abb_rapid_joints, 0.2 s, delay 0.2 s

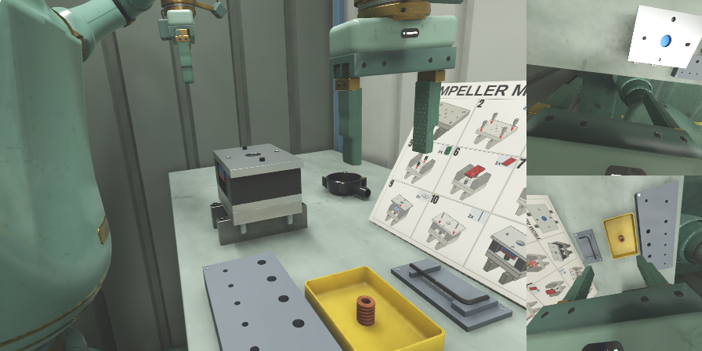R joints 110 44 -98 105 -116 106 -63, 483 -202 215, 1 0 -100, -100 0 -1, 76. L joints 151 62 -116 135 156 -109 97, 323 250 314, 0 0 -100, -9 -100 0, 109. Torso joints 304. Base. Camera 265 -479 287, 26 92 -27, 95 -29 -7
T_ROB_R: MoveAbsJ [110.0,44.3,-97.5,105.3,-116.3,106.5,-63.4], vmax, fine, tool0;
T_ROB_R: g_MoveTo 76.4;
T_ROB_L: MoveAbsJ [150.7,62.4,-116.0,134.9,155.9,-109.1,96.7], vmax, fine, tool0;
T_ROB_L: g_MoveTo 109.2;
Set_torso [304.1];
Set_base [0.0,0.0,0.0];

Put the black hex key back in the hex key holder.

T_ROB_R: MoveAbsJ [116.2,52.0,-96.1,117.1,-114.0,112.8,-62.1], vmax, fine, tool0;
T_ROB_R: g_MoveTo 98.4;
T_ROB_L: MoveAbsJ [150.7,62.3,-115.9,134.9,155.9,-109.1,96.8], vmax, fine, tool0;
Set_base [0.1,0.2,0.0];
